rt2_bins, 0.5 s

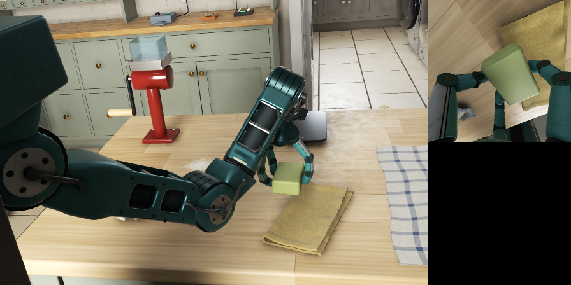R 543 -277 945, 0 0 -100, -91 -41 0, 56, tips 0 -26 148, 50 29 152, -22 13 149. Camera -380 -378 1466, 88 23 -41, 20 -97 -11

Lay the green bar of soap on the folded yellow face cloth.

0 89 94 113 127 128 92 184 128 128 128 128 128 128 128 128 128
